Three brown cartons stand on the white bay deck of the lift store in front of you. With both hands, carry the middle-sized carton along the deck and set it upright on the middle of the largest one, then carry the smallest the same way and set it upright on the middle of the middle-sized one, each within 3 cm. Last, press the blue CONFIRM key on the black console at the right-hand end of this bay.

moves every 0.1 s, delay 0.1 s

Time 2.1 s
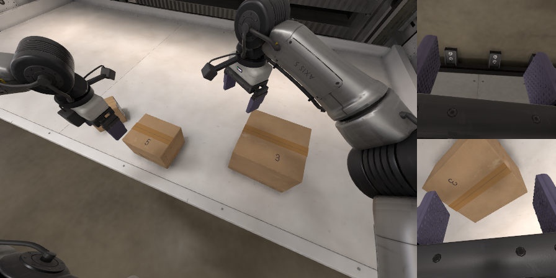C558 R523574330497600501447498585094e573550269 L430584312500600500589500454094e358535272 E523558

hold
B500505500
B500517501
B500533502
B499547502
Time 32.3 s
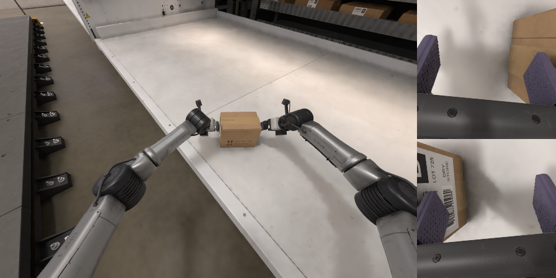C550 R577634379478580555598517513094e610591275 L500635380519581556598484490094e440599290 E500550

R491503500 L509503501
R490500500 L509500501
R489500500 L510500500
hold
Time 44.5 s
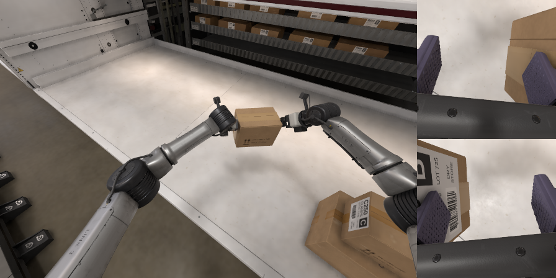C550 R590622373476581554597516518091e620586270 L519623370513581557599486498091e451595291 E500550

B496493485
B495493484
B495493483
B495493483
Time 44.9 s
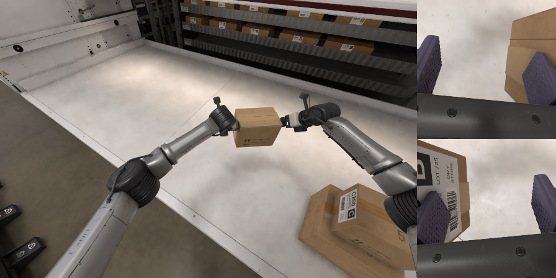C550 R590622373476581554597516518091e620586269 L519623370513581557599486498091e451595291 E500550

B495493483
B496493484
B496493485
B497494487
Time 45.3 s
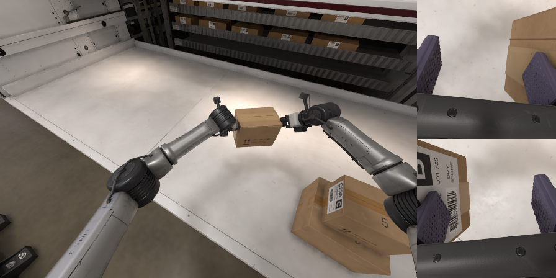C550 R590622373476581554597516518091e620586269 L519623370513581557599486498091e451595291 E500550

B497495489
B498496491
B499497494
hold
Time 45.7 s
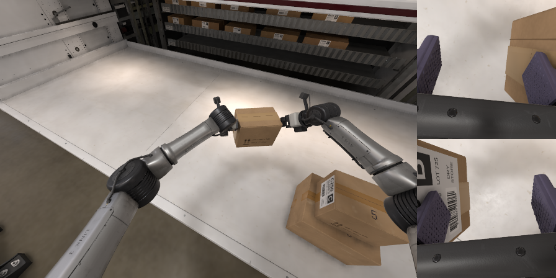C550 R590622373476581554597516518091e620586269 L519623370513581557599486498091e451594291 E500550

B499500499
B499499497
B499497494
B498496491
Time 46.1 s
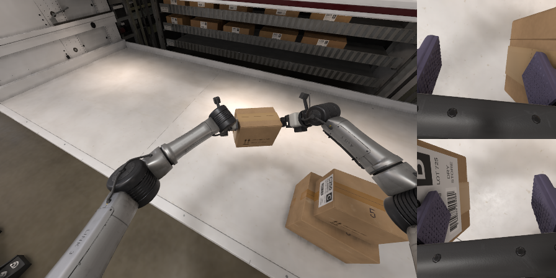C550 R590622373476581554597516518091e621586269 L519623370513581557599486498091e452595291 E500550

B497495489
B497494487
B497493486
B497492484
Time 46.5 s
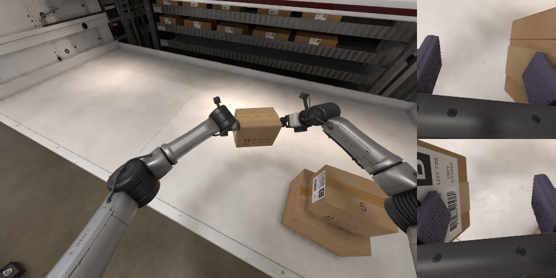C550 R590622373476581554597516518091e620586270 L519623370513581557599486498091e451595291 E500550

B496492483
B496492483
B497492483
B497492483
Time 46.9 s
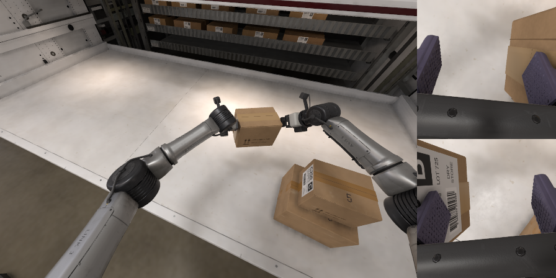C550 R590622373476581554597516518091e620586269 L519624370513581557599486498091e451595291 E500550

B497493485
B497494487
B498495488
B499495490
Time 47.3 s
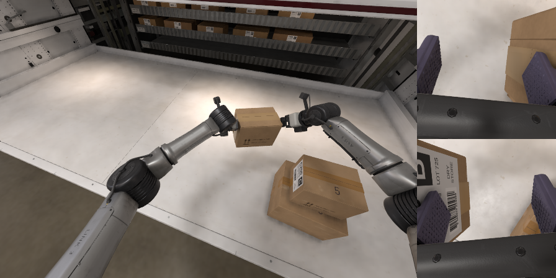C550 R590622373476581554597516518091e620586269 L519623370513581557599486498091e452595291 E500550

B499496493
hold
B499500498
B500499498
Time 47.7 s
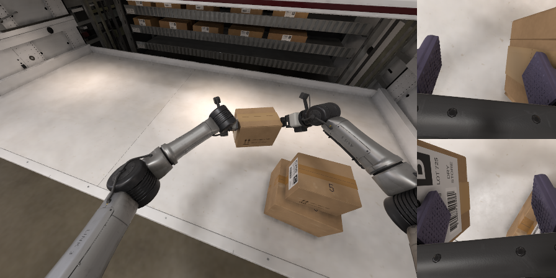C550 R590622373476581554597516518091e620586269 L519623370513581557599486498091e451595291 E500550

B500498495
L513495499 B498496493
B498495490
B498494488
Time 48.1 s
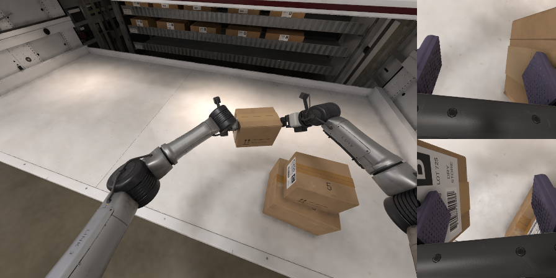C550 R590622373476581554597516518091e620586269 L519623370513581557599486498091e451595291 E500550

B498493485
B498492484
B497492483
B497492483
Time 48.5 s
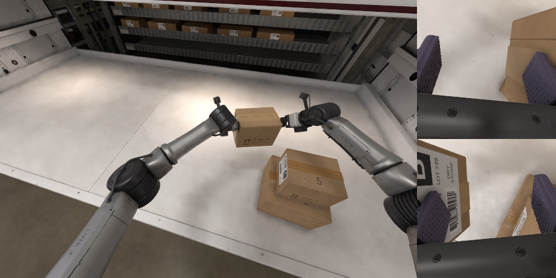C550 R590622373476581554597516518091e620586269 L519623370513581557599486498091e451595291 E500550

B498492483
B498492483
B498492484
B499493486
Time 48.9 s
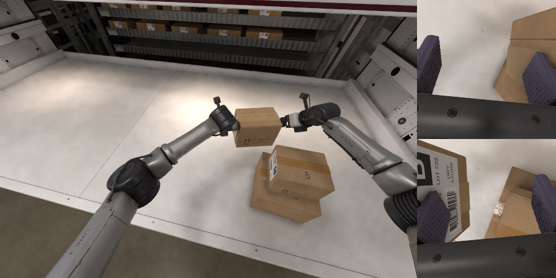C550 R590622373476581554597516518091e620586270 L519623370513581557599486498091e450595290 E500550

B499494488
B499495490
B499496493
B499498495
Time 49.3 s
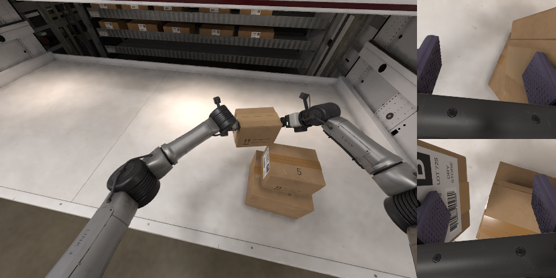C550 R590622373476581554597516518091e620586269 L519623370513581557599486498091e451594291 E500550

hold
B500499498
B500498497
B500496493
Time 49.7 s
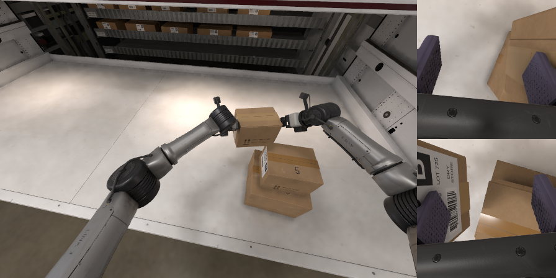C550 R590622373476581554597516518091e621586269 L519623370513581557599486498091e452595291 E500550

B499495490
B499494488
B499493487
B499493485
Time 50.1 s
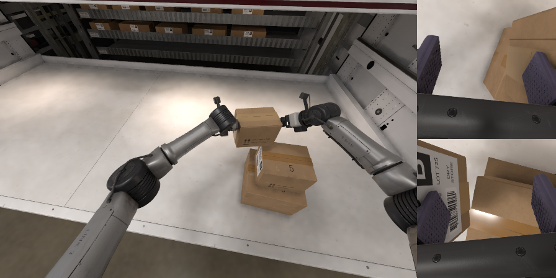C550 R590622373476581554597516518091e620586270 L519623370513581557599486498091e451594291 E500550

B499492483
B499492482
B499492483
B499492483
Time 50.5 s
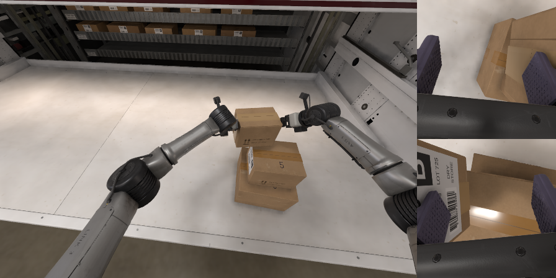C550 R590622373476581554597516518091e620586269 L519623370513581557599486498091e451594291 E500550

B499492484
B499493485
B500494488
B500495490
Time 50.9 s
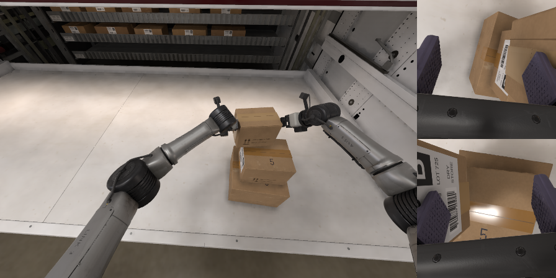C550 R590622373476581554597516518091e620586269 L519623370513581557599486498091e451594291 E500550

B499496492
B500497494
hold
B500499498
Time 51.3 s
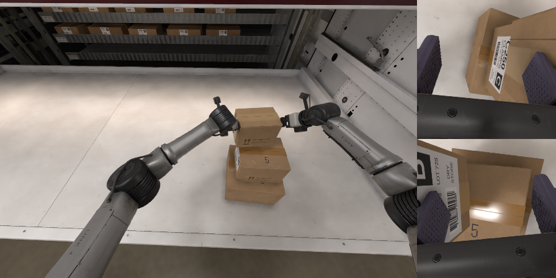C550 R590622373476581554597516518091e620586269 L519624370513581557599486498091e451594291 E500550

B499498496
B500496492
B500495488
B500494486
